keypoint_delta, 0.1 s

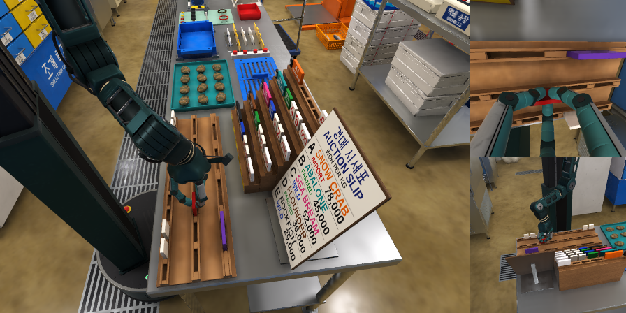R -114 555 343, 3 98 -21, -40 -18 -90, 10, tips 0 -13 152, 9 5 153, -15 8 154. Base. Camera 1411, -2 75 66, 100 3 0

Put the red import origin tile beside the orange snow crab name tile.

R500500500496499491504502509t500504498i494497496m508495496 B500500500
